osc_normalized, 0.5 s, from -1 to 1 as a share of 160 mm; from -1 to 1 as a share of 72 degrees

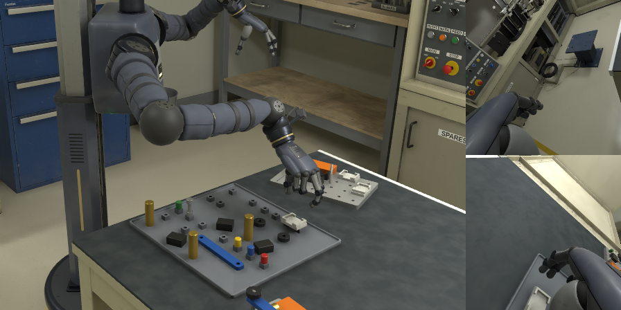R 503 -417 85, 1 0 -100, 70 -72 0, 64, tips 15 7 124, 23 86 126, 6 86 125, -10 40 66, -22 39 59. L 423 293 256, 0 0 -100, -100 0 0, 96, tips 15 12 123, 21 -106 124, 4 -106 125, -12 -107 122, -28 -104 102. Base. Camera 275 -1794 802, 4 91 -41, 100 -3 3

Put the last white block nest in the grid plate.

[-0.094, -0.138, -0.131, 0.002, 0.002, -0.060, -0.34, 0.000, 0.000, 0.000, 0.000, 0.000, 0.000, 0.000, 0.000, 0.000, 0.000, 0.000, 0.000, 0.000, 0.000, 0.000, 0.000, 0.000, 0.000, 0.000, 0.000, 0.000, -1.00, 0.000, 0.000, 0.000, 0.000, 0.000, 0.000, 0.000, 0.000, 0.000, 0.000, 0.000, 0.000, 0.000, 0.000, 0.000, 0.000, 0.000, 0.000]
